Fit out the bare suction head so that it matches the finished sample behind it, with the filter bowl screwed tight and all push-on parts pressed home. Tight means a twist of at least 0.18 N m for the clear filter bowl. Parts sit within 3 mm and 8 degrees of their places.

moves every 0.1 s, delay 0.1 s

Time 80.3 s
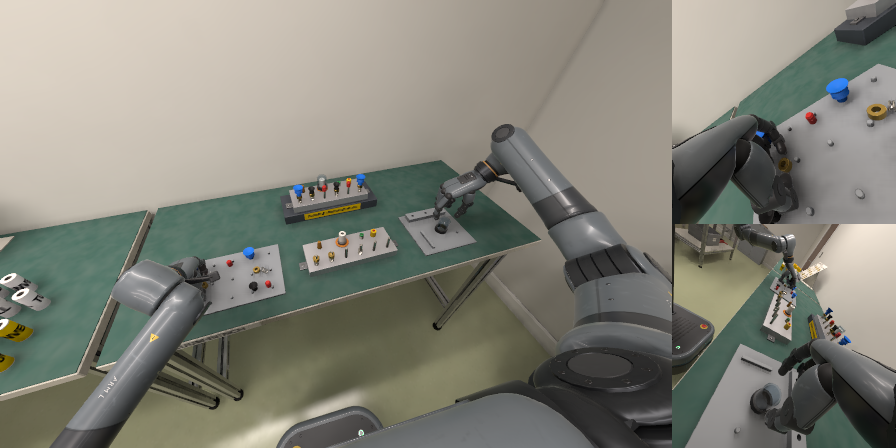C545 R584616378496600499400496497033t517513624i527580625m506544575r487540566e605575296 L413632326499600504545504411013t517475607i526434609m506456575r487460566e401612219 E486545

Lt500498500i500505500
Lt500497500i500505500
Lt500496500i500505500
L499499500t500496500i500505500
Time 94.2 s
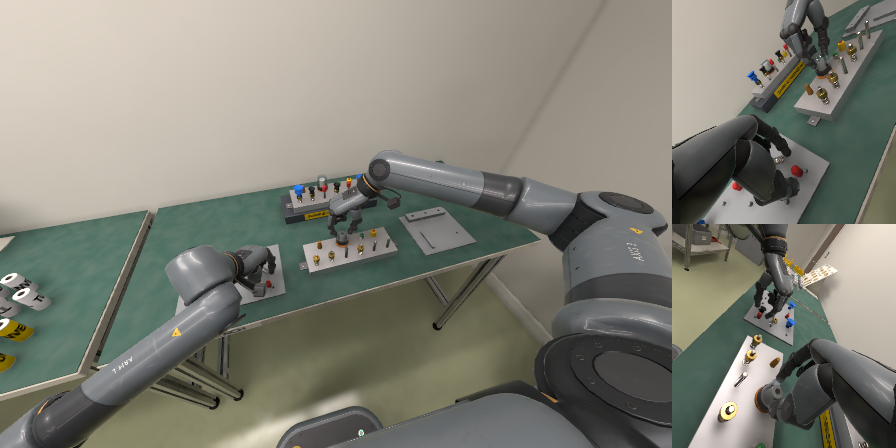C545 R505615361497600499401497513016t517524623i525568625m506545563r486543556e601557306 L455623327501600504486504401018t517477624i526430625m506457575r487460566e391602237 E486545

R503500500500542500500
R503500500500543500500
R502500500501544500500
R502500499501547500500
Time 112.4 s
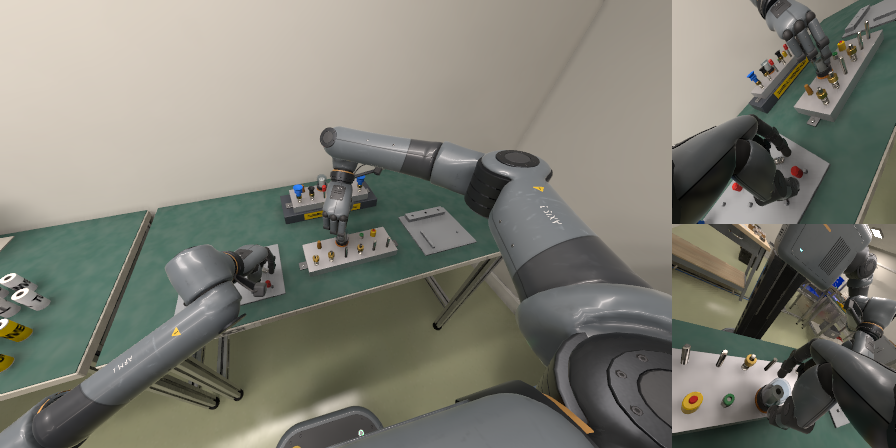C545 R503616360500600496471496404025t517518623i526575625m506543575r487541567e566552325 L455623327501600504486504401018t517477624i526430625m506457575r487460566e391601237 E486545

R500501500500505500500t500505500i499494500
R501501500500509500500
R500500500500514500500t500504500i499494500
R501500501500525500500t500503500i499494499e523494494
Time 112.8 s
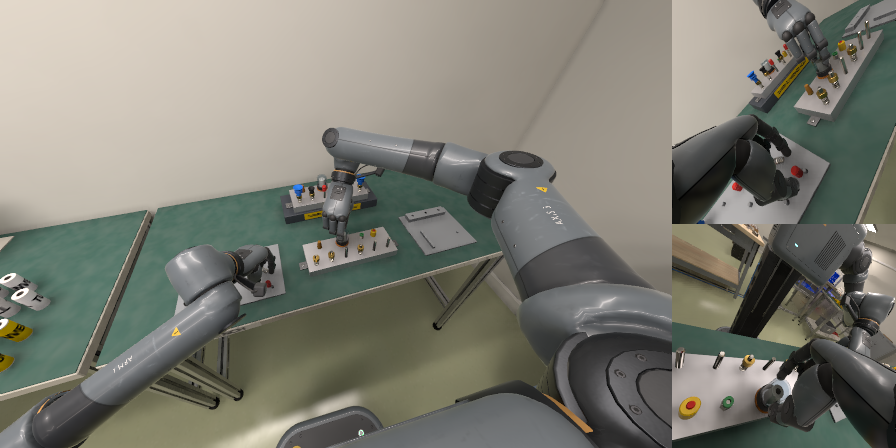C545 R503616360499600496461496408018t517522623i526570625m506543575r487541567e569552324 L455623327501600504486504401018t517477624i526430625m506457575r487460566e391601237 E486545

R501500501500536500500t501500500i500497499
R502500502500547500500t501505499i499494498m500500499r500500499
R503500502500553500500t502510498i499489497m500500497r500500497e546487478
R504500502500554500500t502513497i499487496
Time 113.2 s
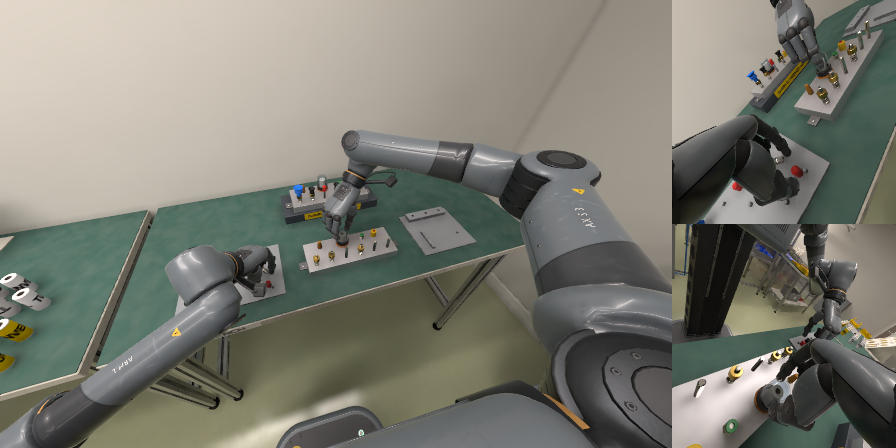C545 R503616361498600497417497444017t516523623i525568625m506544575r487541566e585548318 L455623327501600504486504401018t517477624i526430625m506457575r487460566e391601237 E486545

R503500501501551500500m500500497r500500497
R503500500501544501500i499486496m500500497r500500497e525476479
R502500500501536501500m500500497
R502500500500530501500t503511498m500500497r500500497e508480489
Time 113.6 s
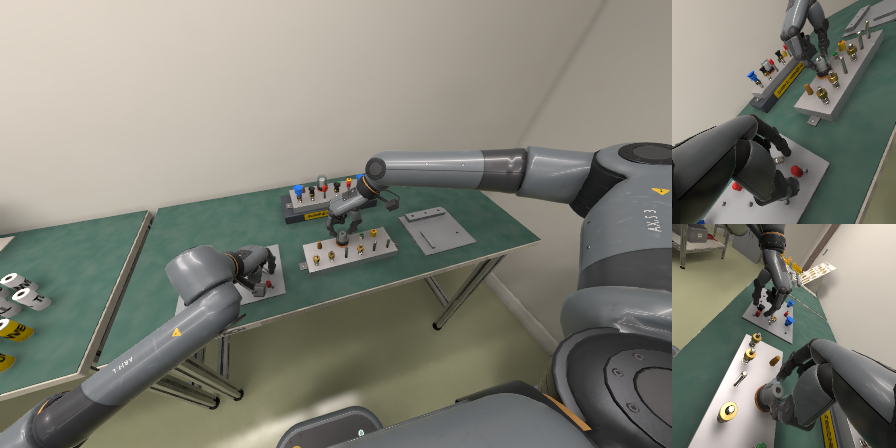C545 R504616361497600499401497511015t515524623i525568625m506544571r487541562e596539309 L455623327501600504486504401018t517477624i526430625m506457575r487460566e391602237 E486545

R502500500500528501500m500500497r500500497
R502500499501528500500
R501500498501528500500m500500497r500501497
R501500498500529500500
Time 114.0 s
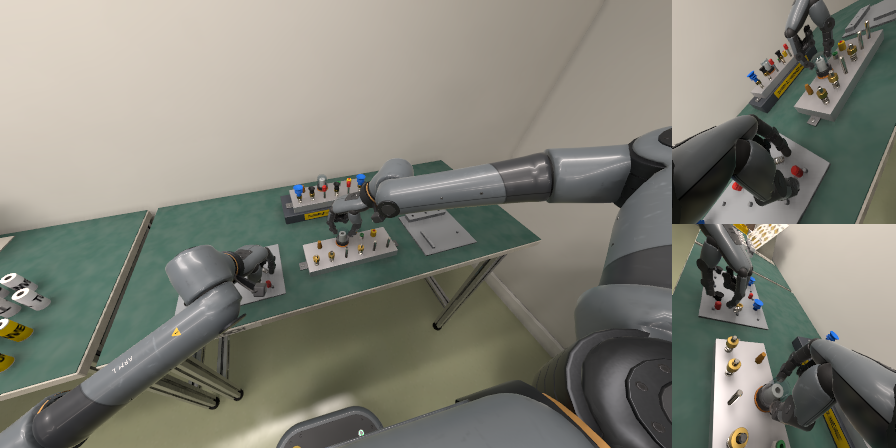C545 R505616361497600501414497551015t515524623i525567625m506544567r487541559e600536306 L455623327501600504486504401018t517477624i526430625m506457575r487460566e391601237 E486545

R501500499500529500500e504510499
R501500498501534500500t504511498m500501498r500501499
R501500498501544500500
R501500498501553500500e480514519
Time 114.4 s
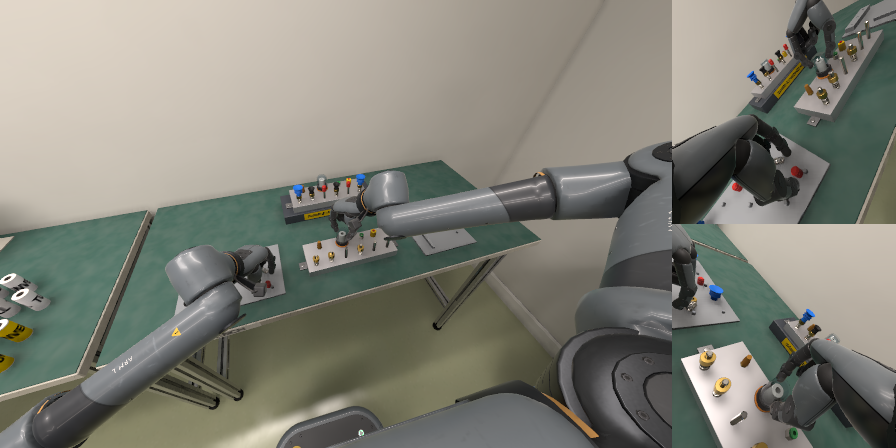C545 R505616361497600502448497585015t515524623i525568625m506544565r487542557e599541307 L455623327501600504486504401018t517477624i526430625m506457575r487460566e391601237 E486545

R500500498500557500500
R499500498500559499500
R499500498500559499500e453513529
R498499498501556498500
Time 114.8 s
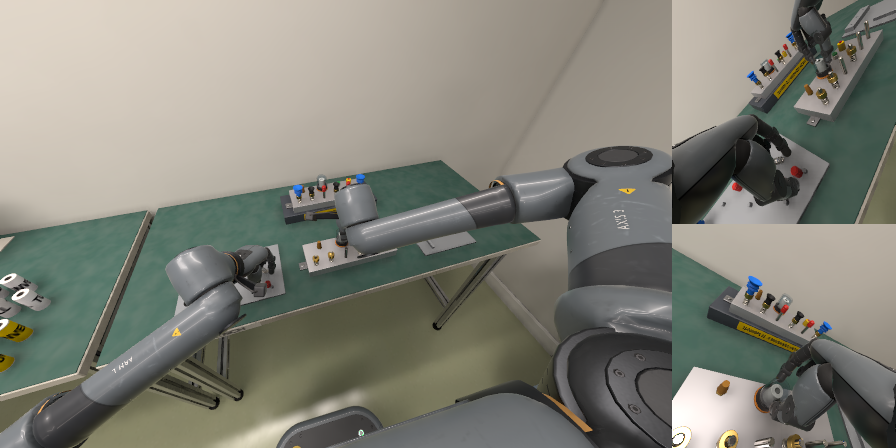C545 R506616360499600503529498596016t515523623i525567625m506545564r486542557e584547318 L455623327501600504486504401018t517477624i526430625m506457575r487460566e391602238 E486545

R498499499500548498500
R498499499500535498500
R498499500500518499500
R499500500500506499500t505513497i499488497m500500499e492497503
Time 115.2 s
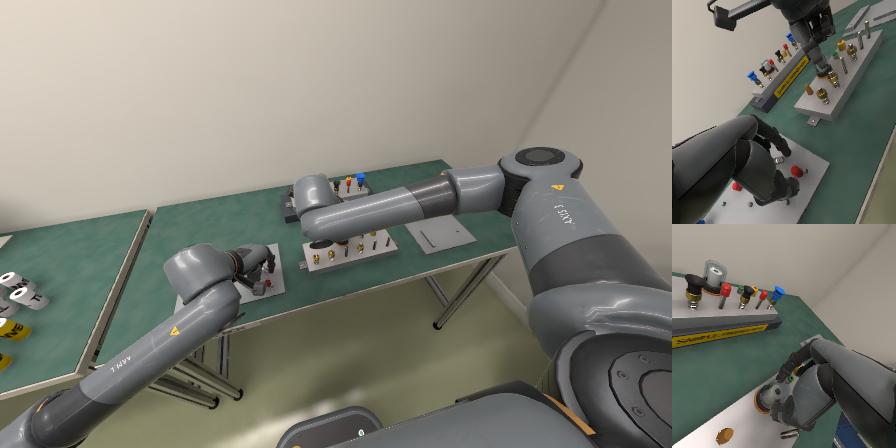C545 R506615359502600503579496562016t515523623i525566624m506545564r486542557e572551323 L455622327501600504486504401018t517477624i526430625m506457575r487460566e391601238 E486545

hold
R499499501
R499499501499499500500t503508499i499493498
R499499501500497500500t500501500i500498500
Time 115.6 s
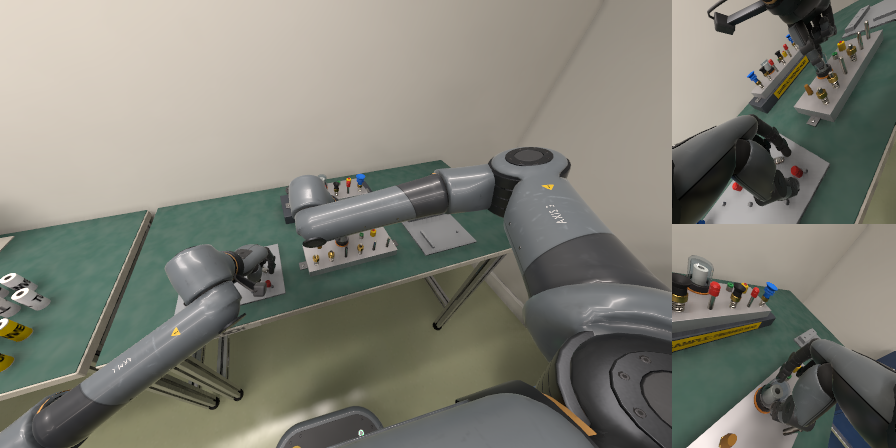C545 R506616359502600503580496560016t515523623i525567625m506545563r486542557e571550324 L455623327501600504486504401018t517477624i526430625m506457575r487460566e391601238 E486545

R499499501500495500500t500499500i500501500m500500501
R499499501500494500500t500498500i500501500
R499500501500490500500t500498500i500502500
R500500501500481500500t500498500i500502500
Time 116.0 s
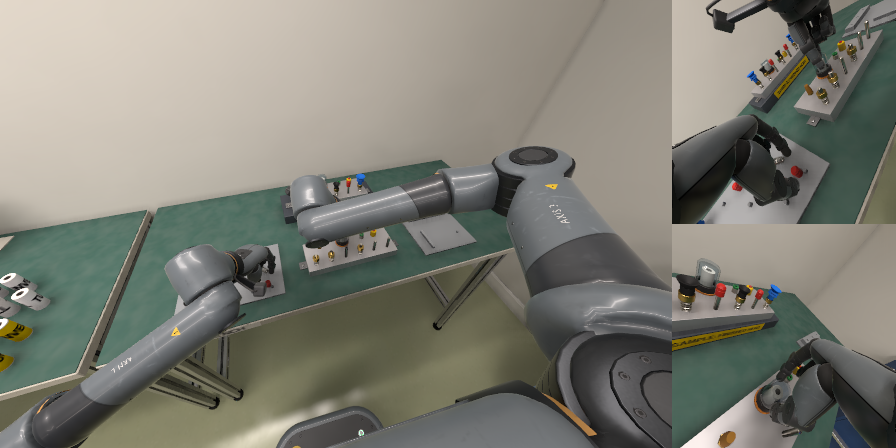C545 R505616360502600504575496566019t515521623i525569625m506545564r486542557e573549323 L455623327501600504486504401018t517477624i526430625m506457575r487460566e391601238 E486545

R501500501500470500500t501496500i501505500m500499503r500499503
R502500500500458500500t501497500m500500506r500499505
R502500501500449500500t502498500m500500506r500499505e541486478
R501501501500446500500i500502500m500500506r500499506
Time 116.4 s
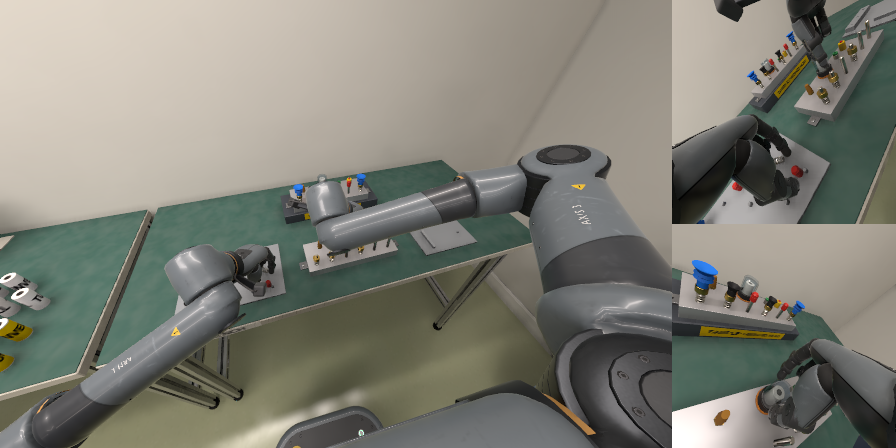C545 R505616360500600504534496594024t515518623i526573625m506544568r487541560e587545317 L455623327501600504486504401018t517477624i526430625m506457575r487460566e391601237 E486545

R500500501500446500500m500500505r500499505
R500501501499446500500m500500504
R499500502499448501500r500500502
R499500502500456502500e509482488
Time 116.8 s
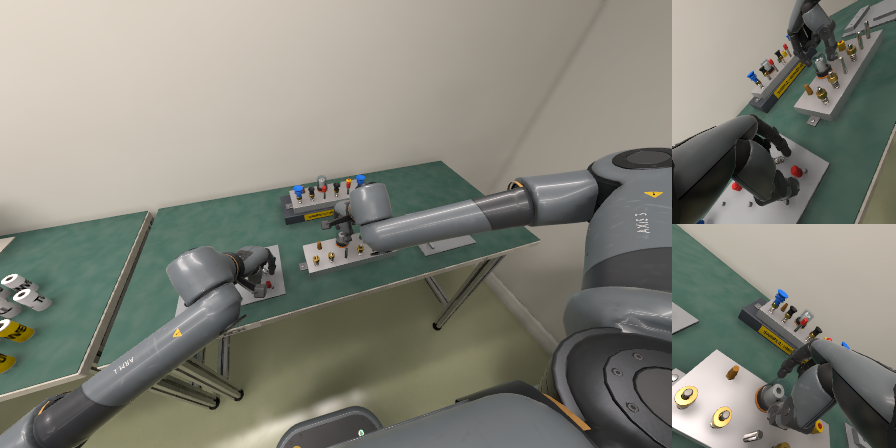C545 R505617360499600502456498590025t517518623i526575625m506544574r487540566e599542307 L455624327501600504486504401018t517477624i526430625m506457575r487460566e391602237 E486545

R499499502500461501500m500500501r500500501
R499499502500465501500
R500499502500470501500
R500499502500473500500
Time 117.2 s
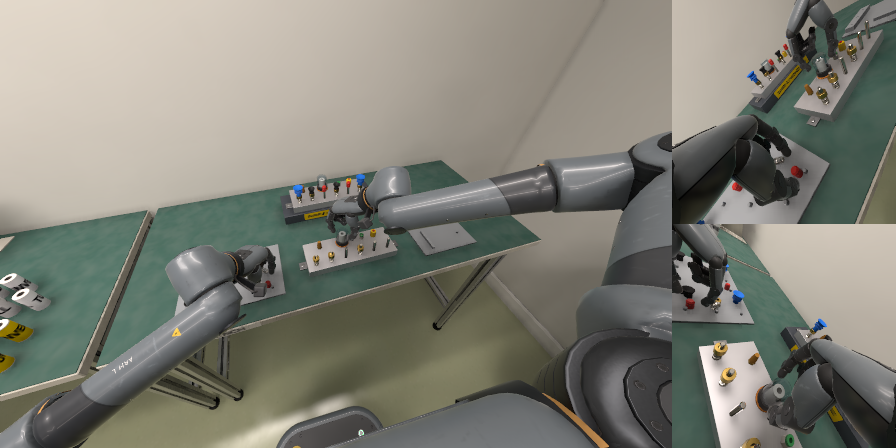C545 R505617361497600501415497552025t517518623i526575625m506544575r487540567e598533306 L455623327501600504486504401018t517477624i526430625m506457575r487460566e391602237 E486545

R499499501500474500500e493503507
R498499500500472500500e497521508
R499501499499465499500e496535511
R498500499499459500500
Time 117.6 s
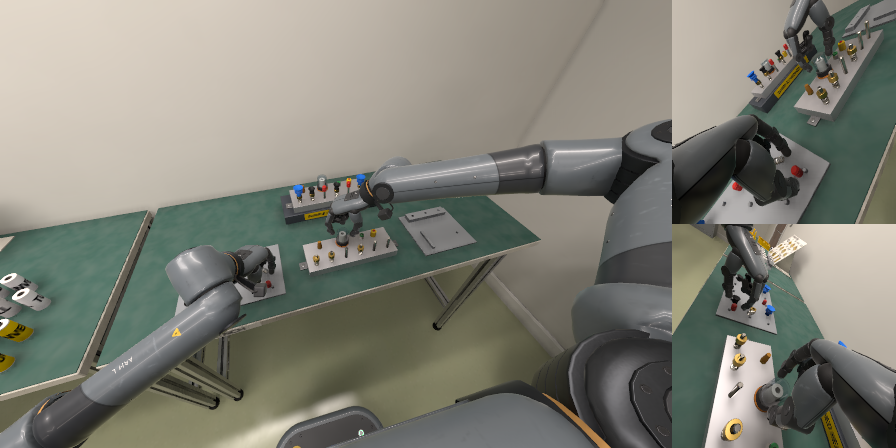C545 R504616361497600500401497514025t517518623i526575625m506544575r487540567e595540310 L455623327501600504486504401018t517477624i526430625m506457575r487460566e391601237 E486545

R498500498499454500500
R497500498500449500500
R497500498499446500500
R498500498499445499500
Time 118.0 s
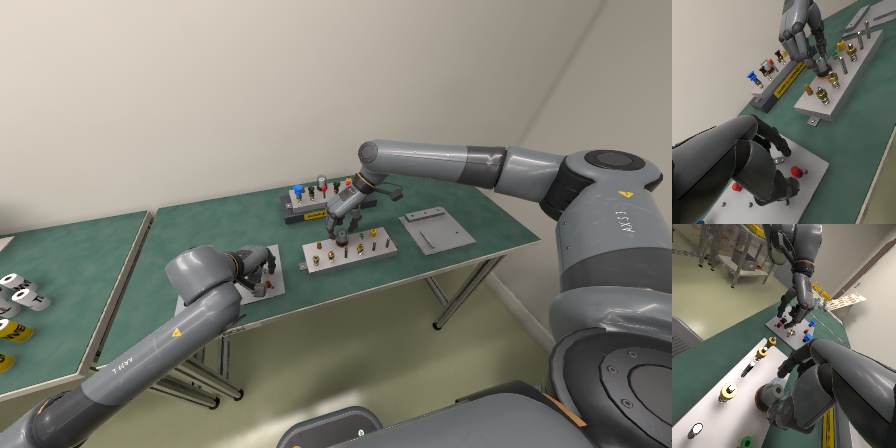C545 R503616361497600498416496447025t517518623i526575625m506544575r487540567e582551319 L455623327501600504486504401018t517477624i526430625m506457575r487460566e391602237 E486545

R499500498500451499500e453506518
R500500498500459498500
R501499499500474498500e474497507
R501500500500489498500
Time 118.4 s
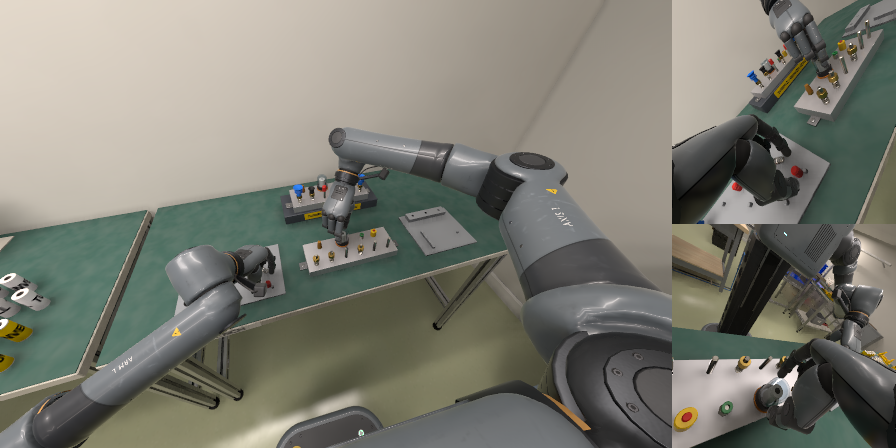C545 R503616360499600496466495406025t517518623i526575625m506544575r487540567e567552325 L455623327501600504486504401018t517477624i526430625m506457575r487460566e391601237 E486545

hold
hold
hold
hold
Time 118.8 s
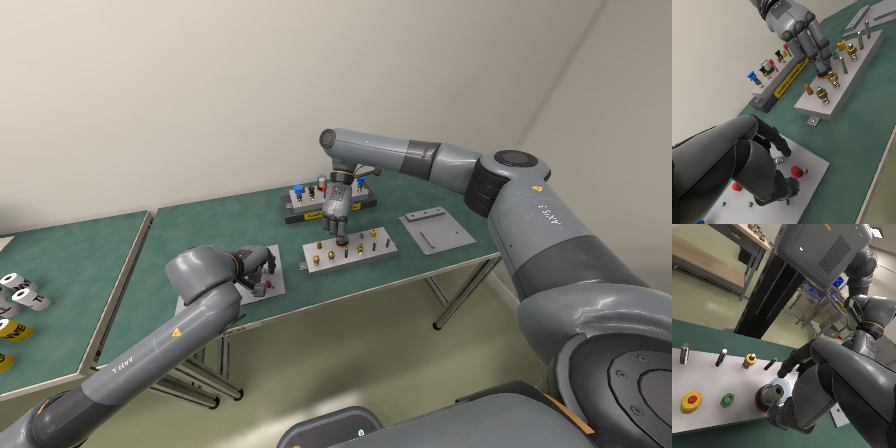C545 R503616360500600496471496405025t517518623i526575625m506544575r487540567e565552325 L455623327501600504486504401018t517477624i526430625m506457575r487460566e391601237 E486545

R500500500501502500500t500504501i499495500
R500500500501505500500i499494500
R501500500500509500500t500505500
R501499500500514500500t500506500i499494500
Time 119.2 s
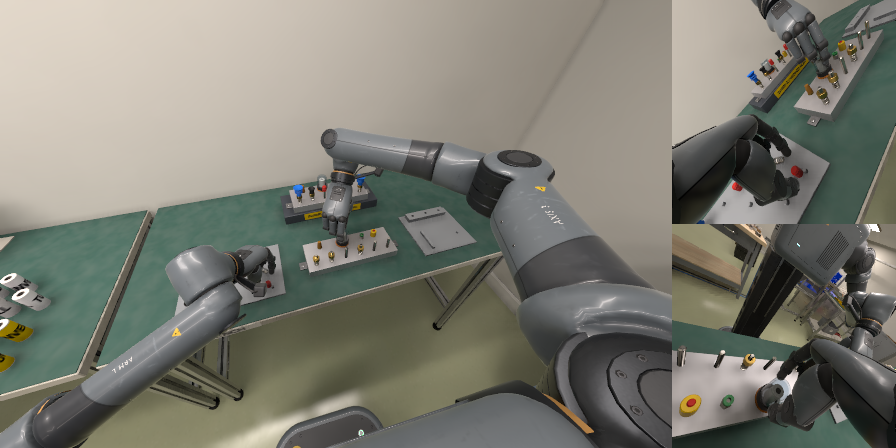C545 R503616360500600496464497407019t517521624i526570625m506544575r487540567e567552324 L455623327501600504486504401018t517477624i526430625m506457575r487460566e391602237 E486545

R501499501500525500500t500506500i500499500
R501500501500536500500t501503499i500496499e533494490
R502500501500547501500t502507498i500492497m500500498r500500498
R502500501500554501500t503511497i499487496m500500497r500500497e547484477
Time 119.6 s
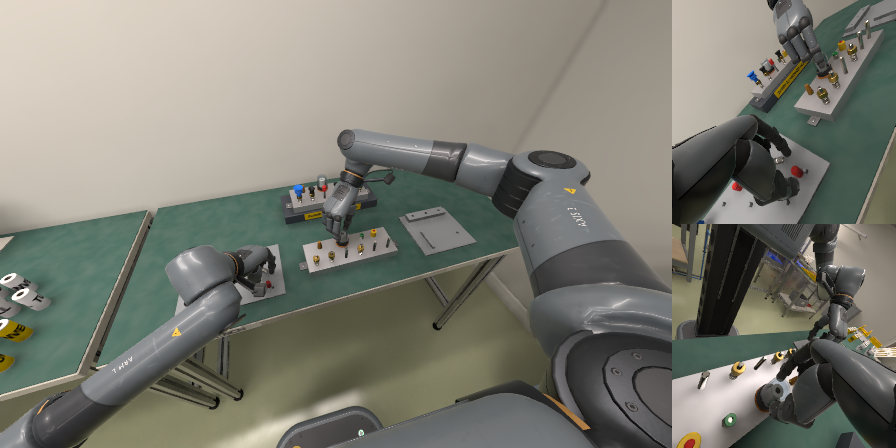C545 R503616360499600497423497436017t516523624i525568625m506544575r487540567e581550320 L455623327501600504486504401018t517477624i526430625m506457575r487460566e391601237 E486545

R503499500500554501500t502513497i499487496
R503499500500551500500m500500497r500500497
R503499500500544500500t503512498m500500497r500500497e525477479
R502499499501535501500m500500497e514475485
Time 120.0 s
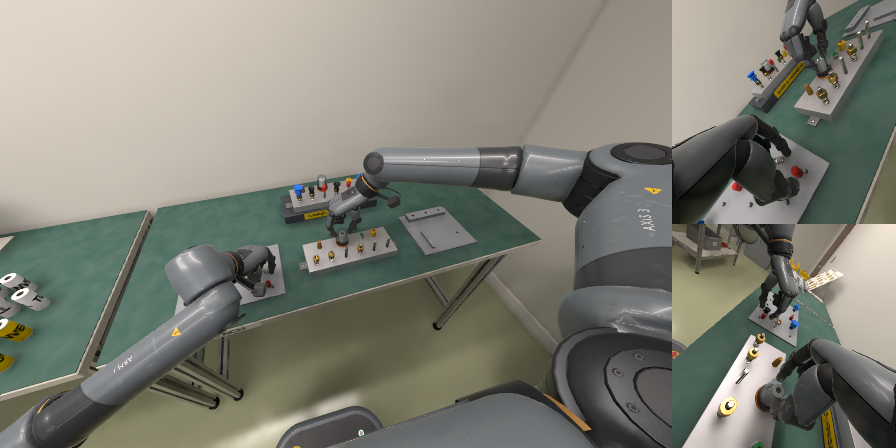C545 R504616361498600498400498505015t515525623i525568625m506544571r487540563e595541311 L455623327501600504486504401018t517477624i526430625m506457575r487460566e391601237 E486545

R502500499501530501500m500500497r500500497
R502500499501528501500
R501500499500528500500m500500497r500500497e507492492
R501500499500528500500
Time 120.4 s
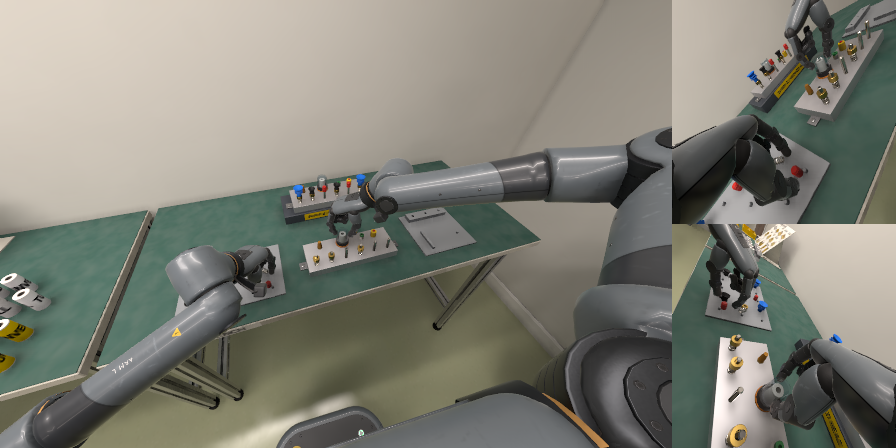C545 R505617361497600500411497546015t515525623i525568625m506544568r487540560e598535307 L455623327501600504486504401018t517477624i526430625m506457575r487460566e391602237 E486545

R501500498501529500500
R501500498501529500500t504512497m500500497r500501498
R501500499501534500500
R500500498500545500500e493513510
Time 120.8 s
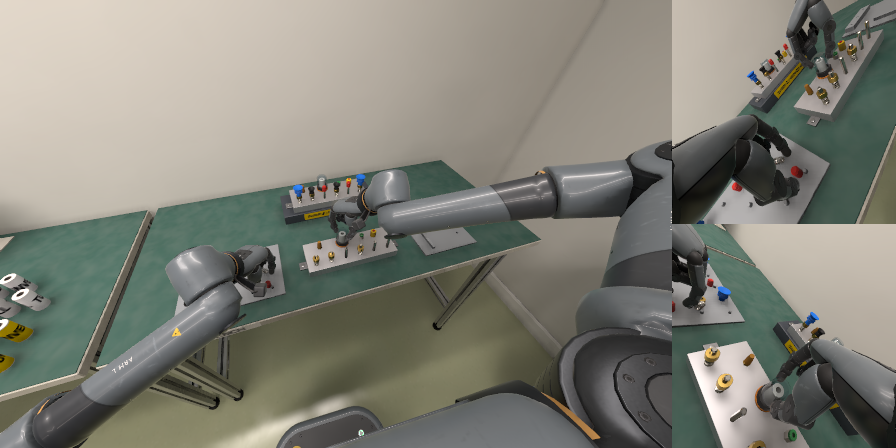C545 R505617361498600501440497580015t515525623i525568625m506544564r487541557e600540306 L455623327501600504486504401018t517477624i526430625m506457575r487460566e391602237 E486545

R500500498501554500500i499487497m500501499r500502499
R500500497501557500500e468513526
R500499497501558500500
R499500498500559499500e453513529
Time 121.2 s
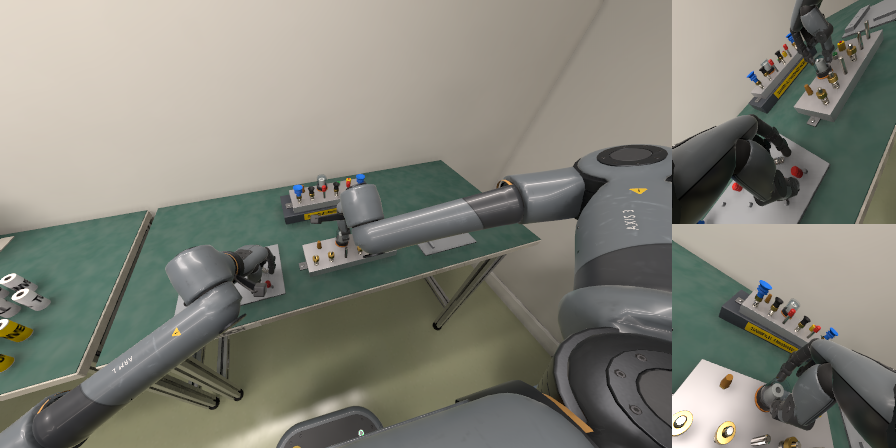C545 R506616360498600503518497598015t516525623i525568625m506545563r486543556e589545315 L455623327501600504486504401018t517477624i526430625m506457575r487460566e391601237 E486545

R499500499500556498500 Le500500500
R498499499500548498500
R498499499500535498500
R499499500500518499500
